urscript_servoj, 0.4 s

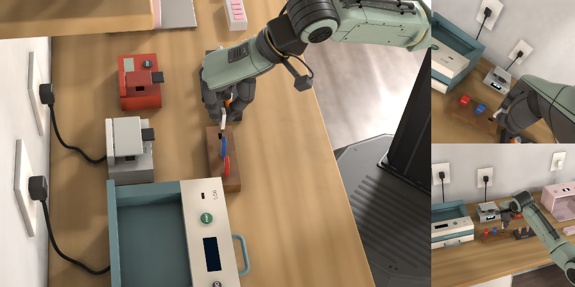R joints 30 6 106 -15 -74 22, 532 -302 85, 4 -4 -100, 60 -80 6, 0, tips 19 44 148, 22 64 151, 8 54 77, -13 51 68. Torso joints 705. Camera 1218 156 1022, -52 -35 -78, -60 80 4
servoj([0.5275, 0.0980, 1.8440, -0.2586, -1.2868, 0.3863])
rq_move(255)
set_thumb([0.019, 0.044, 0.148])
set_index([0.022, 0.064, 0.151])
set_middle([0.008, 0.054, 0.077])
set_ring([-0.013, 0.051, 0.068])
set_torso([0.705])

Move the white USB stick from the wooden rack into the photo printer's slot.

servoj([0.4207, 0.1924, 1.9154, -0.3668, -1.4586, 0.4024])
set_thumb([0.023, 0.072, 0.136])
set_index([0.028, 0.034, 0.135])
set_middle([0.008, 0.053, 0.077])
set_ring([-0.013, 0.051, 0.067])
